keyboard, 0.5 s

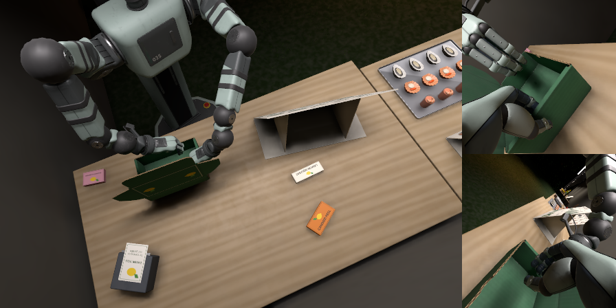R -261 831 343, 7 100 2, 95 -7 30, 16, tips 13 25 104, 18 53 105, 3 54 105, -10 54 102. L -171 896 321, -1 100 0, 97 1 26, 4, tips 12 -28 105, 17 -45 105, 4 -44 105, -11 -43 103. Base. Camera 1732, -6 93 36, 100 6 0

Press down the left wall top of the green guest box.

L> z10 thumb -2 28 7 index 1 -19 4 middle 0 -14 2 ring 0 -9 1
